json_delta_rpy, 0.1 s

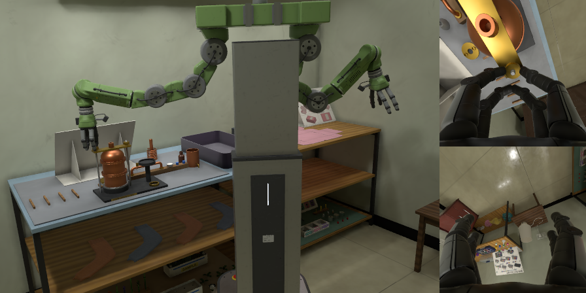R 104 -568 1134, 3 -34 -94, 100 8 0, 126, tips 18 -74 147, 18 74 147, -18 74 147, -18 -74 147. L 29 759 1019, -1 0 -100, -100 -9 1, 20, tips 19 17 146, 18 -18 146, -18 -6 145, -18 4 146. Base. Camera -1645 190 1454, 96 0 -26, -1 -100 -4

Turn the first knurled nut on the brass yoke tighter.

{"right": {"position": {"x": 0.3, "y": -0.1, "z": -0.1}}, "left": {"position": {"x": 0.7, "y": 0.1, "z": 0.0}, "rotation": {"roll": 0.0, "pitch": 0.0, "yaw": -2.0}, "grip": 0.04}}
